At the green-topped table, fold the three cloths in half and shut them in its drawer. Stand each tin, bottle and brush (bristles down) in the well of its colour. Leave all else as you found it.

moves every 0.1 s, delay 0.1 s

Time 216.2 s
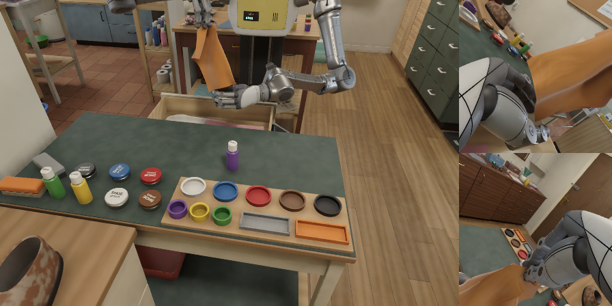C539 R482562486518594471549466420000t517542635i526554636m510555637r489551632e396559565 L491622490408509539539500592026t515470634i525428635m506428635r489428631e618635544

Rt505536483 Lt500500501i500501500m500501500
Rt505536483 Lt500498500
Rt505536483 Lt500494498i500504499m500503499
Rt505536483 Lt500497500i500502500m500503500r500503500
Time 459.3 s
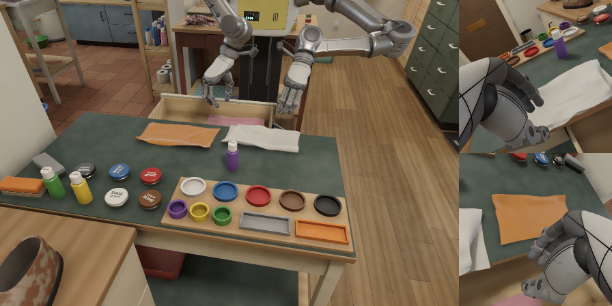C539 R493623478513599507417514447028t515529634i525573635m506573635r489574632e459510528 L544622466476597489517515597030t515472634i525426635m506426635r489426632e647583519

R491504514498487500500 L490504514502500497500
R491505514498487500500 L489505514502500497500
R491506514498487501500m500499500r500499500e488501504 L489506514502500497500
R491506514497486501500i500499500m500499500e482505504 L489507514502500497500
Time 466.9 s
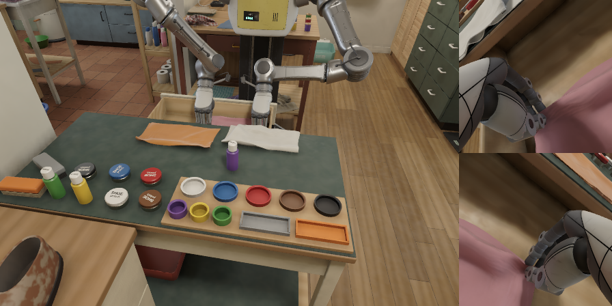C539 R479664502503600501483501401000t518545632i524560635m506562634r489559632e432544529 L528664494504600501517499599000t518455632i524439634m506439634r489441632e620606517

R499487499t500504499 L500487499499500502500t500495499
R499487499t500504499m500499500e502488501 L500488499t500495499r500501500
R500488499t500505499m500498500r500499500e502490501 L500488499500500501500t500495499i500504499m500502500
R500490499499500500500t500505499e501491501 L500489499500500501500t500495498e501492496
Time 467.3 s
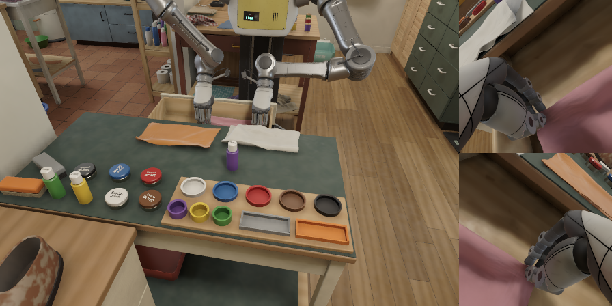C539 R479659501503600500483501401000t518545632i525560635m506560634r489558632e431539530 L528659494502600500517500599000t518454633i524438635m506439634r489442632e621605516

R500492499t500505499i499496499r500498500 L500492500500500501500t500495498i500505499m500503499r500501500
R500494500t500505498i499495498m500498499 L500494501500500501500t500494498m500503499
Rt500506498i499494498r500498500 Lt500494498
R500498501t500506498 Lt500494498i499505498m500503499r500501500
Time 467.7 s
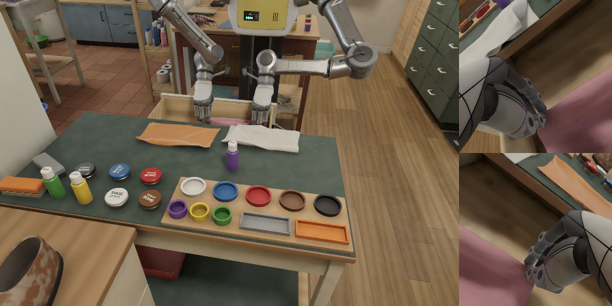C539 R479656501503600499483500402000t518546633i525560635m507559634r489556632e431536530 L528656493500600500517500599000t518455633i525439635m506439635r489443632e621603515

Rt500506498 Lt500493498
Rt500506498 Lt500493498
Rt500506498 Lt500493498
Rt500506498 Lt500494498
Rt500506498 Lt500494498
R500496500t500506498 L499496500t500494498
R499493499t500506498 L499492499500500501500t500493498
R497488498t500506498 L498488497t500493498
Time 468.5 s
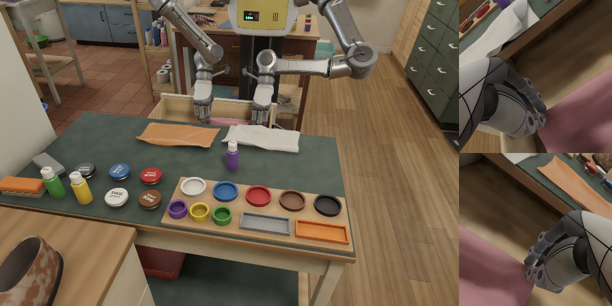C539 R479656501503600499483500402000t518546633i525560635m507559634r489555632e431535531 L528656493500600500517500599000t518454633i525438635m506439635r489444632e621602515

R496484497t500506498 L498485496500500501500t500493498
R496482496t500506498 L497482495500500502500t500493497i499507498r500501500
R496480495500500499500t500506498 L497480494t500493497
R496479495t500506498e491485511 L497479494500500501500t500493497e499487492
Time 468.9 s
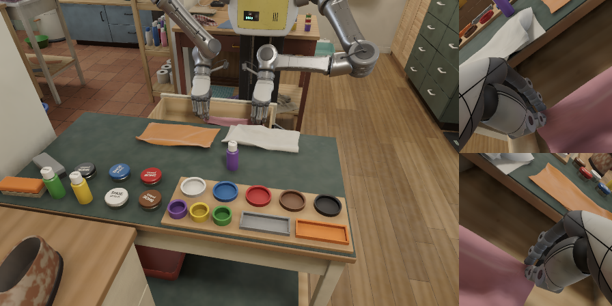C539 R477650499504600499483500402000t518546633i525560635m507559634r489555632e430529533 L527650491498600500517500599000t518454633i525438635m506439635r489444632e621600514

R496479495t500506498e487490513 L496479494500500501500t500493498m500504499e499486492
R496479494t500506498 L496479493500500502500t500493498e499488494
R497479493t500506498 L497479492t500493498
R498480493500500499500t500506498 L498479493t500492497
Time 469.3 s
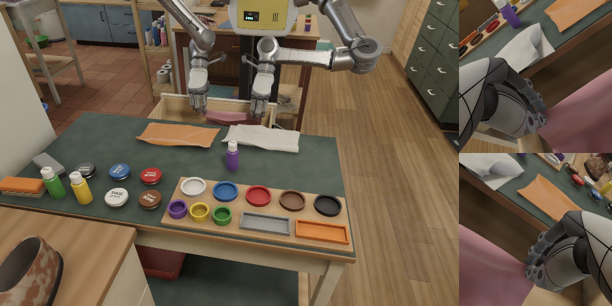C539 R476641496504600499483500402000t518546633i525560635m507559634r489555632e426523538 L525641488496600500517500599000t518455633i525439635m507440635r489444632e621595511

R498480493t500506498 L498479493500500501500t500492497r500501500
R498480493t500506498 L498480492t500492497
R499480493t500506498 L499480492t500492497
R499480492t500506498 L499480491t500492497
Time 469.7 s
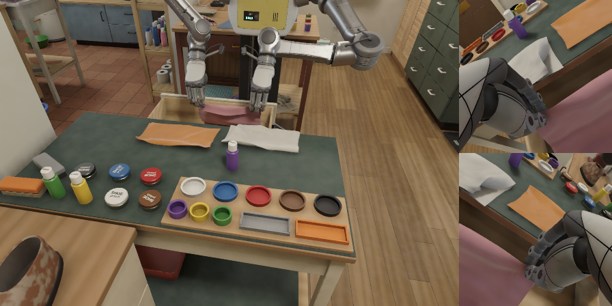C539 R475634493505600499483500402000t518546633i525560635m507559634r489555632e425516542 L524634485495600500517500599000t518455633i525439635m507440636r489445632e620590509

R498480492t500506498 L499480491t500492497e498485494
R498480491t500506498 L499480491t500492497e498484494
R499480491t500506498 L499480490t500492497
R499480490t500506498e500491506 L499480490t500492497
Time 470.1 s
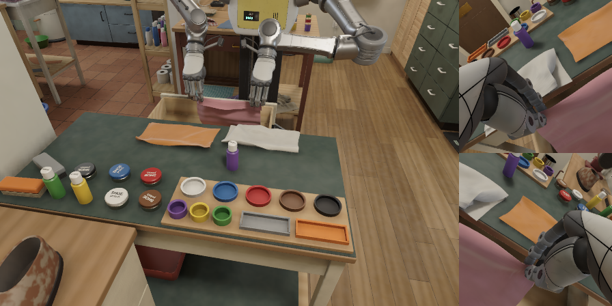C539 R474626490505600499483500402000t518546633i525560635m507559634r489555632e426510545 L523626481495600500517500599000t518455633i525439635m507440636r489445632e619584506

R499481490t500506498e495497507 L499480491t500492497
R499481490t500506498e496497506 L498480490t500492497
R498480490t500506498 L498481490t500492497
R499482490t500506498 L499482490t500492497
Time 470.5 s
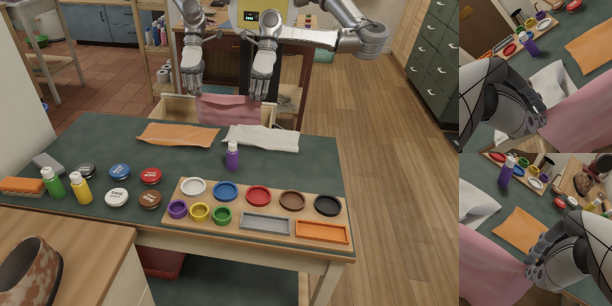C539 R473617485505600499483500402000t518546633i525560635m507559634r489555632e424506548 L522617476495600501517500599000t518455633i525439635m507440636r489445632e618579505

R499484491t500506498 L500484491t500492497
R500487492t500506498 L500487493t500492497
R499491495t500506498 L500491495t500492497
R500495498t500506498 L500494498t500492497
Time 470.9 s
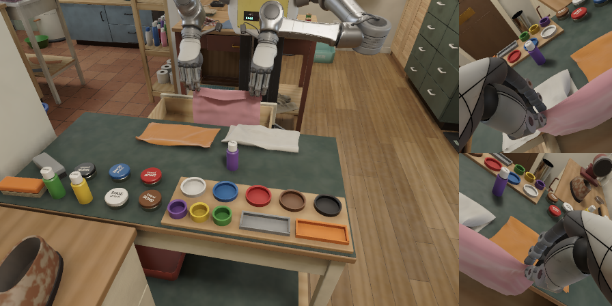C539 R473610480505600499483500402000t518546633i525560635m507559634r489555632e425503550 L522611472495600501517500599000t518455633i525439635m507440636r489445632e617575503

Rt500506498 Lt500492497
Rt500506498 Lt500492497
Rt500506498 Lt500492497
Rt500506498 Lt500492497
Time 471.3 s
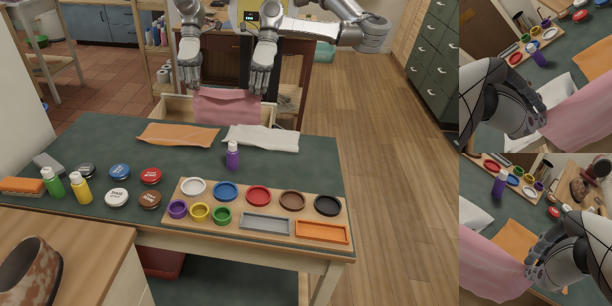C539 R472609479505600499483500402000t518546633i525560635m507559634r489555632e425503550 L522609471495600500517500599000t518455633i525439635m507440636r489445632e617574503

R500499501t500506498 Lt500492497
Rt500506498 Lt500492497
Rt500506498 Lt500492497
Rt500506498 Lt500492497
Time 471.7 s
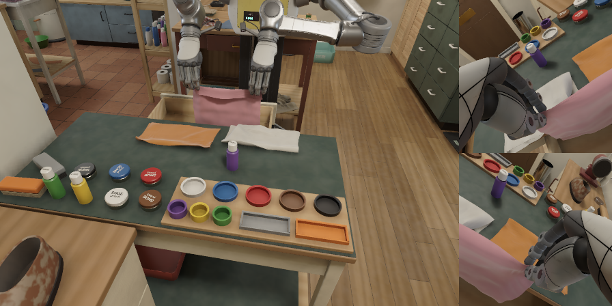C539 R472609479505600499483500402000t518546633i525560635m507559634r489555632e425503550 L522609471495600500517500599000t518455633i525439635m507440635r489445632e617574503

Rt500506498 Lt500492497
Rt500506498 Lt500492497
Rt500506498 Lt500492497
Rt500506498 Lt500492497
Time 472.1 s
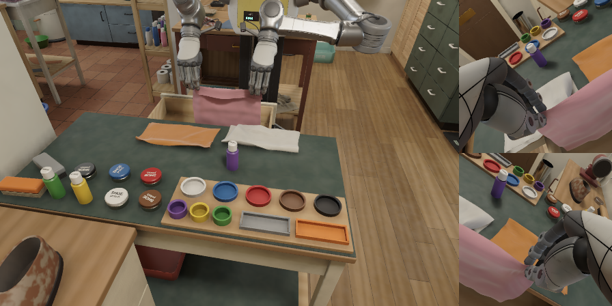C539 R472609479505600499483500402000t518546633i525560635m507559634r489555632e425503550 L522609471495600500517500599000t518455633i525439635m507440635r489445632e617574503

Rt500506498 Lt500492497
Rt500506498 Lt500492497
Rt500506498 Lt500492497
Rt500506498 Lt500492497
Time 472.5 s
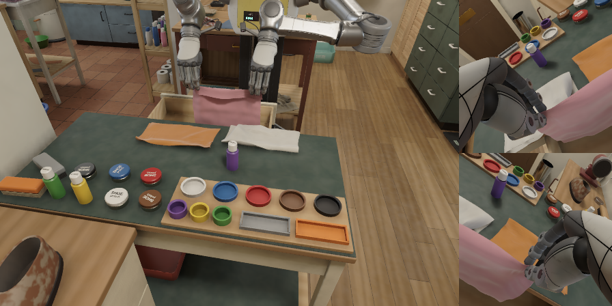C539 R472609479505600499483500402000t518546633i525560635m507559634r489555632e425503550 L522609471495600500517500599000t518455633i525439635m507440635r489445632e617574503

Rt500506498 Lt500492497
Rt500506498 Lt500492497
Rt500506498 Lt500492497
Rt500506498 Lt500492497
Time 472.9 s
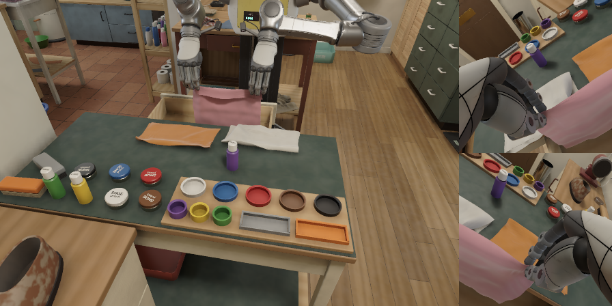C539 R472609479505600499483500402000t518546633i525560635m507559634r489555632e425503550 L522609471495600500517500599000t518455633i525439635m507440635r489445632e617574503

Rt500506498 Lt500492497
Rt500506498 Lt500492497
Rt500506498 Lt500492497
Rt500506498 Lt500492497
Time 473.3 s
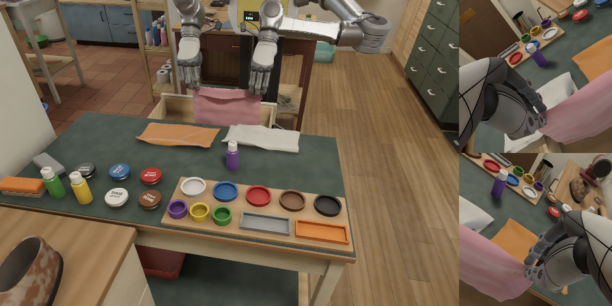C539 R472609479505600499483500402000t518546633i525560635m507559634r489555632e425503550 L522609471495600500517500599000t518455633i525439635m507440635r489445632e617574503

Rt500506498 Lt500492497
Rt500506498 Lt500492497
Rt500506498m500498500 Lt500492497
Rt500506498 Lt500492497
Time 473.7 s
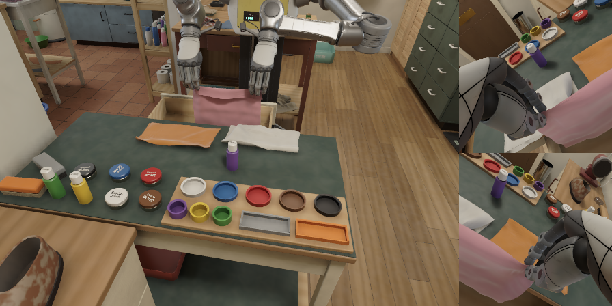C539 R472609479505600499483500402000t518546633i525560635m507559634r489555632e425503550 L522609471495600500517500599000t518455633i525439635m507440635r489445632e617574503

Rt500506498 Lt500492497
Rt500506498i499493498m500497499r500499500 Lt500492497
Rt500506498 Lt500492497
Rt500507498 Lt500492497
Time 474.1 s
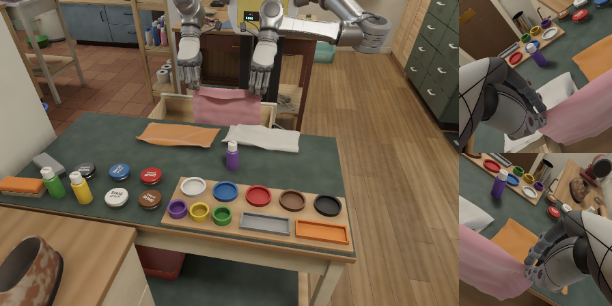C539 R472609479505600499483500402000t518546633i525560635m507559635r489555632e425503550 L522609471495600500517500599000t518455633i525439635m507440635r489445632e617574503

Rt500507498 Lt500492497
Rt500507497 Lt500492497
Rt500508497i498493498r500499500 Lt500492497
Rt500508497 Lt500492497
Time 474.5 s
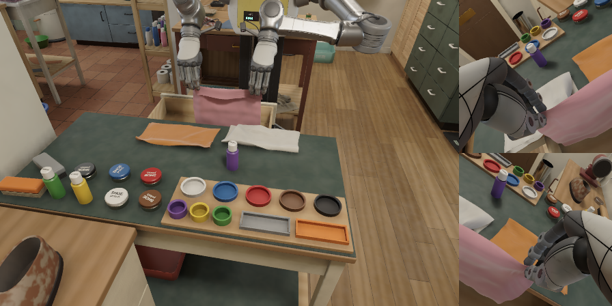C539 R472609479505600499483500402000t518546633i525560635m507559635r489554632e425503550 L522609471495600500517500599000t518455633i525439635m507440635r489445632e617574503

Rt500508498 Lt500492497
Rt500508497 Lt500492497
Rt500508497m500497499 Lt500492497
Rt500508497i499493497 Lt500492497
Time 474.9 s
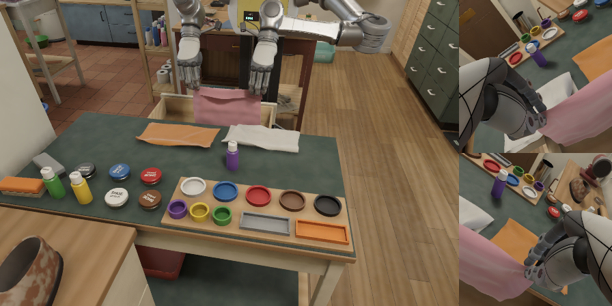C539 R472609479505600499483500402000t518546633i525559636m507558635r489554632e425503550 L522609471495600500517500599000t518455633i525439635m507440635r489445632e617574503

Rt500508497 Lt500492497
Rt500509497 Lt500492497
Rt500508497 Lt500492497
Rt500508497 Lt500492497
R501500502t500508497 L501500502t500492497
R501502503t500508497 L501503503t500492497
R501505505t500508497 L501506504t500492497
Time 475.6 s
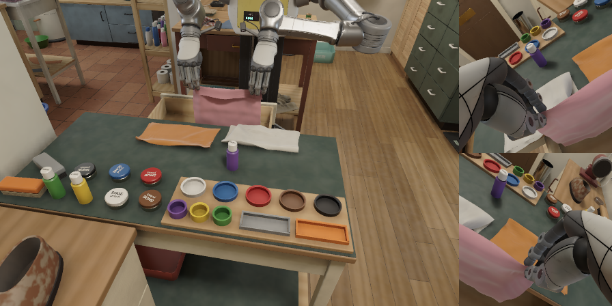C539 R472609480505600499483500402000t518545633i525559635m507558635r489554632e425503550 L522609471495600500517500599000t518455633i525439635m507440635r489445632e617574503

R502508507t500508497 L501508507t500492497
R502509508t500508497 L502509509t500492497
R502510510t500509497 L502509510t500492497
R502509511t500509497 L502508511t500492497
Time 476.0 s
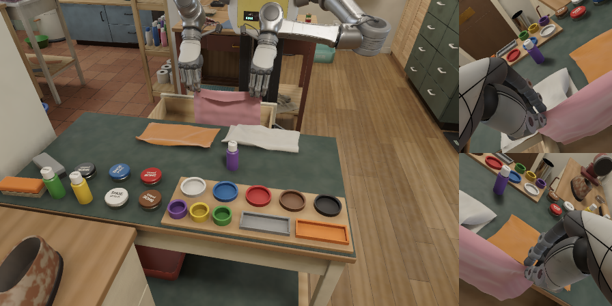C539 R473613482505600499483500402000t518545633i525559635m507558635r489554632e424504549 L522613473495600500517501599000t518455633i525439635m507440635r489445632e618577504

R503507512t500508497 L502507512t500492497e501502501
R503505513t500508497 L503506513t500492497e502502501
R502504514t500508497 L503504513t500492497
R502504514t500508497 L503504514501500500500t500492497
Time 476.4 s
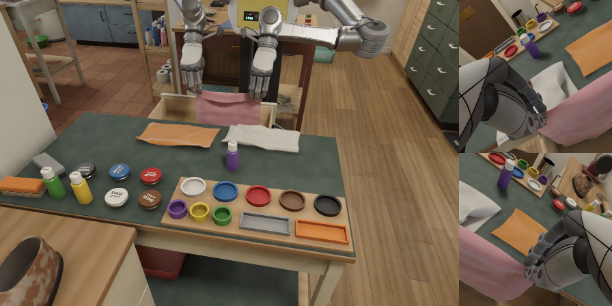C539 R474616486505600499483500402000t518545633i525559635m507558635r489554632e423506549 L523616478495600500517501599000t518455633i525439635m507440635r489445632e619578504

R503504515t500508497e501501498 L502504514t500492497
R503504514t500508497 L502504514t500492497
R503504514t500509497 L503504513t500492497
R502506514t500509498 L503506513t500492497
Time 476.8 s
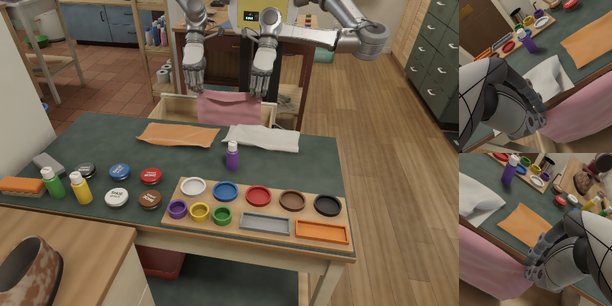C539 R474618492505600499483500401000t518545633i525559635m507558635r489554632e423507549 L524618483495600501517500599000t518455633i525439635m507440635r489445632e619581505

R503507513t500508497 L502508513t500492497
R503509513t500508497 L502509513t500492497
R503511513t500508497 L502510513t500492497
R502512512t500509497 L502512513t500492497
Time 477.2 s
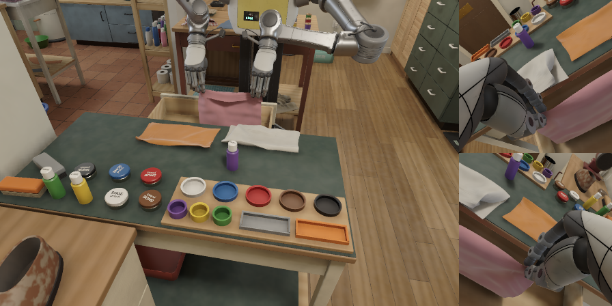C539 R475621497505600499483500402000t518546633i525559635m507558635r489554632e421509549 L524622489495600501517500599000t518455633i525439635m507440635r489445632e620584506

R502512512t500509497 L502512513t500492497
R502512513t500509497 L503512512t500492497
R503512513t500509497 L503512512t500492497
R503513513t500509497 L503513513t500492497
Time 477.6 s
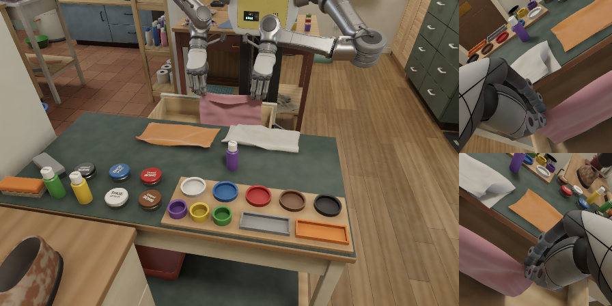C539 R476627502505600499483500402000t518546633i525559635m507558635r489554632e421514547 L525627494495600501517500599000t518455633i525439635m507440635r489445632e620588508

R502514513t500509497 L502513513t500492497
R502514513t500508497 L502514512t500492497e501508504
R502514512t500508497 L502514512t500492497e501507504
R503513511t500508497 L502514512t500492497
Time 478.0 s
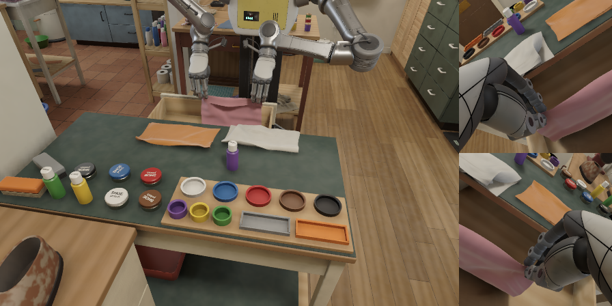C539 R477633507505600499483500402000t518546633i525559635m507558635r489554632e420519544 L526633499495600501517500599000t518455633i525439635m507440635r489445632e621593510

R503513511t500509497 L502514511t500492497
R502513510t500509497e503514493 L502513510t500492497
R501513509t500509497e503512493 L502512509t500492497
R502512509t500508497 L502512509t500492497
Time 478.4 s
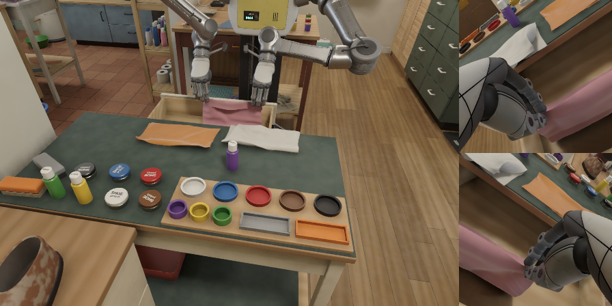C539 R477639511505600499483500402000t518546633i525559635m507558635r489554632e420525542 L527639503495600501517500599000t518455633i525439635m507440635r489445632e621597512

R502510508t500508497 L501511507t500492497
R501508506t500508497 L501509506t500492497
R501506504t500509497 L501506505t500492497
R501504503t500509497 L501504503t500492497
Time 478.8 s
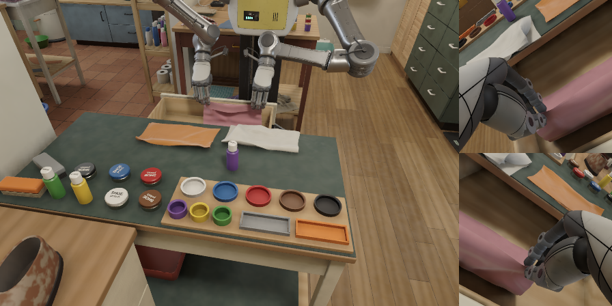C539 R478643514505600499483500402000t518546633i525559635m507558635r489554632e421530540 L527643505495600501517500599000t518455633i525439635m507440635r489445632e621601514

Rt500509497 Lt500492497
Rt500508497 Lt500492497
Rt500508497 Lt500492497
Rt500508497 L501499501t500492497
Rt500509497 Lt500492497
Rt500509497 L501499500499500500500t500492497
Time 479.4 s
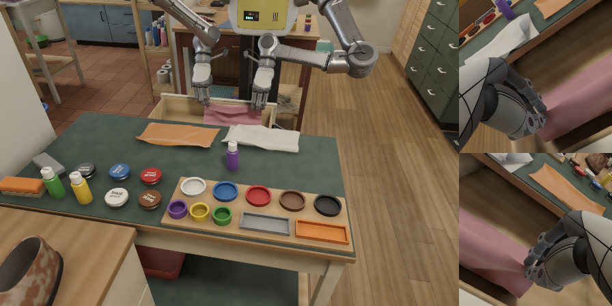C539 R478645515505600499483500402000t518546633i525559635m507558635r489554632e421531539 L527645506495600501517500599000t518455633i525439635m507440635r489445632e621601515

R500500500499500501500t500509497 L500499499t500492497
R500500498498500501500t500508497 L500500498498500500500t500492497
R501500497497500501500t500508497 L500500496497500501500t500492497
R501501496496501502500t500508497 L500501495496500501500t500492497
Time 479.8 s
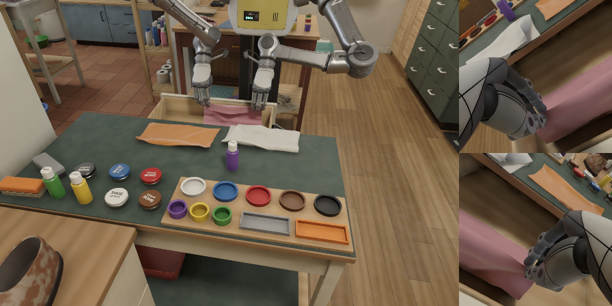C539 R478645514504600498483499402000t518546633i525559635m507558635r489554632e421532539 L527645506495600499517501599000t518455633i525439635m507440635r489445632e621602515

R500502495496501502500t500509497 L500502495495500501500t500492497
R500503495496501502500t500509497 L500503495495500502500t500492497
R500503494495501503500t500509497 L500503494494500502500t500492497
R500504494494501503500t500508497 L500505493494500502500t500492497e502499500
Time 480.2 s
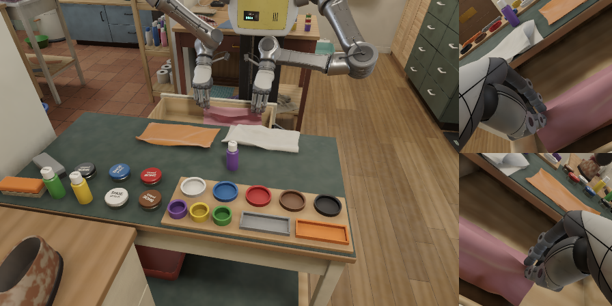C539 R478646511501600492482492402000t518546633i525559635m507558635r489554632e422535537 L527646502492599492517509598000t518455633i525439635m507440635r489445632e622602515

R500506493494501503500t500508497 L499506493494500502500t500492497e502501501
R499507493494502503500t500508497 L499507493493500502500t500492497e502504503
R499508493494502503500t500508497 L499509494493500502500t500492497
R500509494494501503500t500509497 L500510494493500502500t500492497
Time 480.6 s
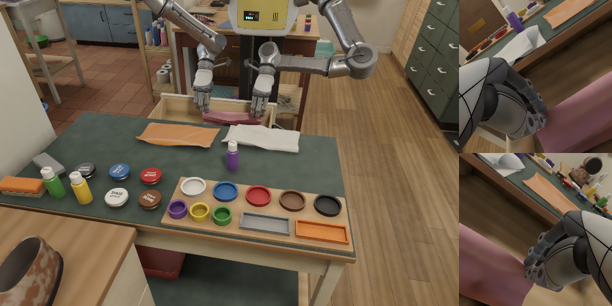C539 R477649508497599483480483404000t518546633i525559635m507558635r489554632e425540534 L526649499490598483517519597000t518455633i525439635m507440635r489445632e623603516

R500510495495501503500t500509497 L500510495494500502500t500492497
R500511496495501502500t500509497e508515493 L500510495494500502500t500492497
R501513496495501502500t500508497e525508484 L499512496494501502500t500492497
R500513497495501502500t500508497e545497475 L500513496495501501500t500492497
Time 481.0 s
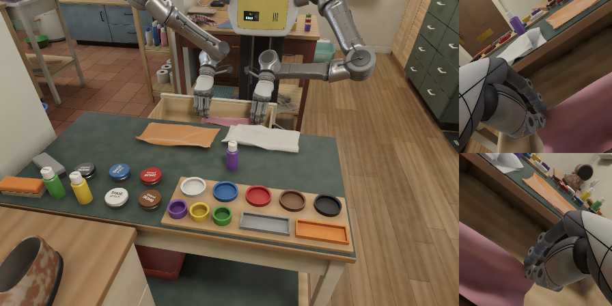C539 R477654505493597476479475405000t518546633i525559635m507558635r489554632e427547531 L526654496488596474516528595000t518455633i525439635m507440635r489445632e623606518

R500512497496501502500t500508497e553493474 L501513497496500501500t500492497
R500510497497501502500t500508497e546496480 L501511498496500501500t500492497
R500508498498501502500t500509497e527502489 L500508499497500501500t500492497
R499505499t500509497e514504495 L499505500t500492497
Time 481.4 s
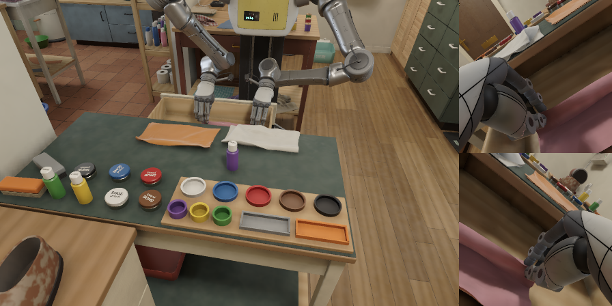C539 R477659503491595471479470407000t518546633i525559635m507558635r489554632e446545522 L526659494487594468516534593000t518455633i525439635m507440635r489445632e623609520

R499502501499501501500t500509497e504503498 Lt500492497
Rt500508497e502501499 Lt500492497
Rt500508497 Lt500492497
Rt500508497 Lt500492497
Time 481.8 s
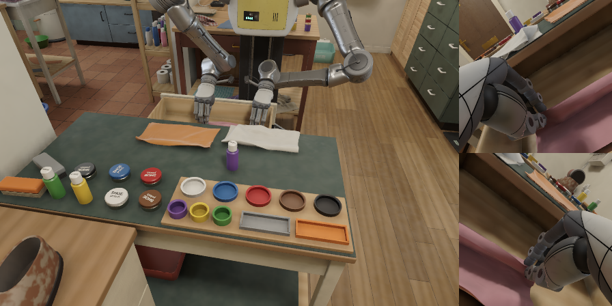C539 R476660503490595470478469408000t518546633i525559635m507558635r489554632e449547521 L526660494486594468516534593000t518455633i525439635m507440635r489445632e623610521

Rt500508497 L500499500t500492497
Rt500509497 Lt500492497
R500499499t500509497 L500500499t500492497
R499499497t500509497 L500499497t500492497
R499500494t500508497 L499499495t500492497
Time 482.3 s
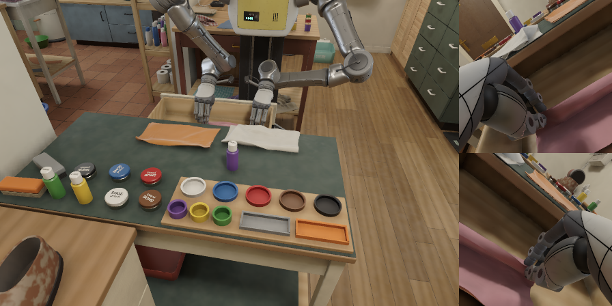C539 R476660502490595470478469408000t518546633i525559635m507558635r489554632e449546521 L526660493486594468516534593000t518455633i525439635m507440635r489445632e623610521

R499500493t500508497 L499500493t500492497
R499500494t500507498 L499500493t500493498r500499500
R499499496t500502499i499497499m499500499r499504500 L499499496t500498499i499503499m500501499r500496500
R499498497t499496501i499501500m500502500r500507500 L499498498t499505501i500499500m500497500r500492500
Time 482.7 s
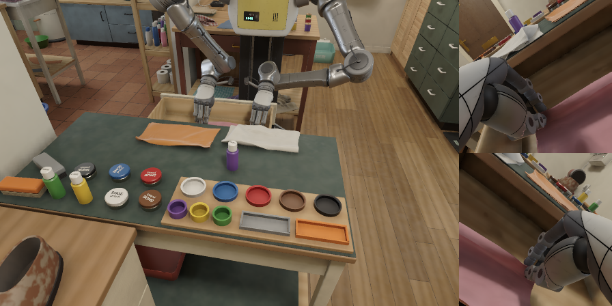C539 R476660500490595470478469408000t518546633i525559635m507558635r489554632e449546521 L525660490486594468516534593000t518455633i525439635m507440635r489445632e623609520

R499498497t498490501i500506500m500507500r500510500 L499498497t498511501i500494500m500492500r500489500
R499497495t499494501i500503500m500503501r500506500 L500497495t499507501i500497500m500496500r500494500
R499496494t499493500i500505500m500505500r500506500 L499496494t499507500i500495500m500495500r500494500e499494496
R499494493t500498500i500501500m500501500r500502500 L499494494t500502500i500498500m500499500r500498500e499492495
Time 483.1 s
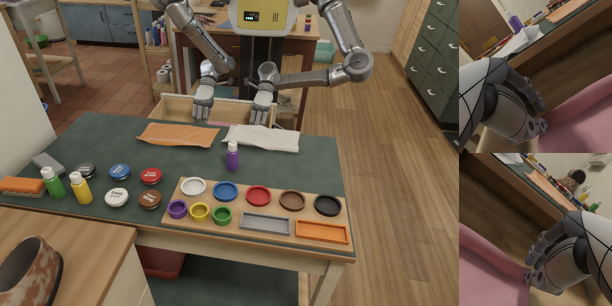C539 R475660498490595470478469408009t516538635i525563635m507563635r489563631e449545521 L525660489486594468516534593012t516463634i525435635m507435635r489435631e623609520

R499491493t499496500i500504500m500504500r500505500 L499491493t499505500i500495500m500495500r500495500e499492495
R499487493t499494500i500507500m500507500r500507500 L499487493t499507500i500493500m500493500r500493500e500492495
R499482494t499492500i500509500m500509500r500509500 L499482494i500493500e500490494
R499477496 L499476496e501488493
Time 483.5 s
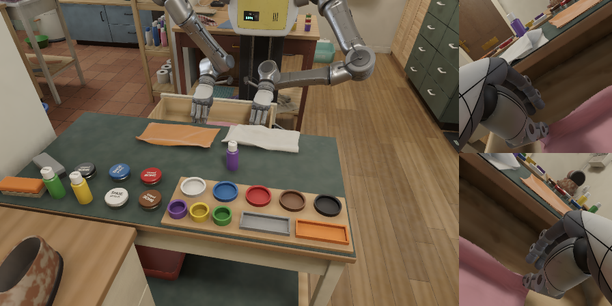C539 R475657494490595470478469408018t516534634i525567635m507567635r489568631e448541522 L524657485486594468516534593022t515469634i525430635m507430635r489430631e623606518

R500473499 L500472498e501487492
R500471502 L501472501e501488493
R500473504t500499500 L501473504e500489494
R501480505 L500480506e499491495
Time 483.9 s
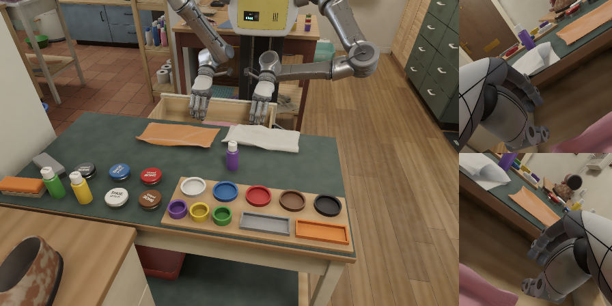C539 R475646493490595470478469408030t515528634i525574635m507574635r489575632e447530524 L524646484486594468516534593030t515472634i525426635m507426635r489426632e623601515

R501490503 L500490504
hold
R500499500 L500499500
R500499501
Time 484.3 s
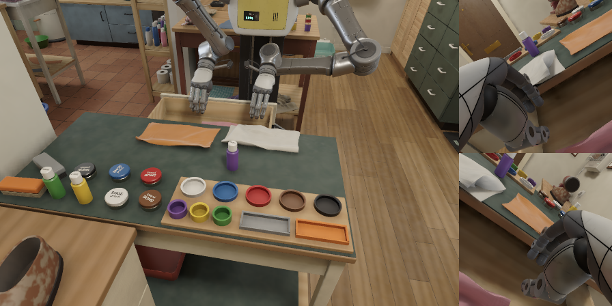C539 R475641494490595470478469408030t515528634i525574635m507574635r489575632e447525526 L524641485486594468516534593030t515472634i525426635m507426635r489426632e623598513

hold
L500499502
R501500504502499499500 L501499505501500500500
R503500508503498497500i500499500m500499500r500499500e487500505 L502500509504500499500
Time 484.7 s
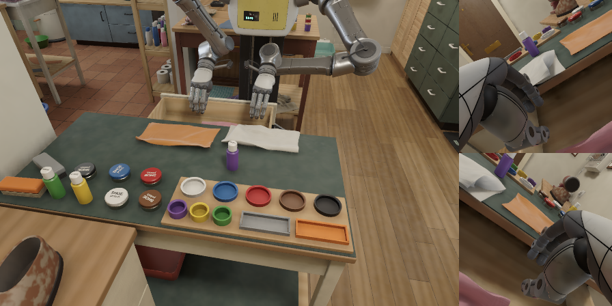C539 R475641494490595470478469408030t515528634i525574635m507574635r489575632e447525526 L524641485486594468516534593030t515472634i525426635m507426635r489426632e623598513

R504501512505497496500e477503509 L502502513507500497500t500498500m500501500
R505503516507496495500t500501500e471506512 L502503516509500496500t500493499i500503500m500502500
R505506518508496494500e470509513 L503505518510499497500t500499500i500501500m500501500
R506508518507497494500e471513512 L503508519510499497500t500497500i500501500m500501500r500501500
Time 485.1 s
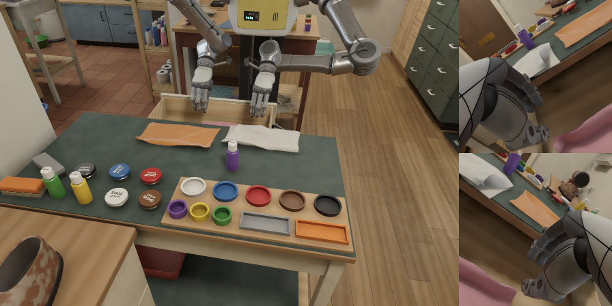C539 R477642499496597477481477405029t515528634i525573635m507573635r489574632e439526529 L525642490489597476517525595027t515470634i525427635m507427635r489426632e623598513

R505511518507498495500 L503511519509500497500t499503501m500499500
R504513517507498497500i500499500m500499500r500499500 L503513517508500498500
R503517515507499498500 L503516516507500499500
R503521514506500498500 L503521515506500499500t500501500
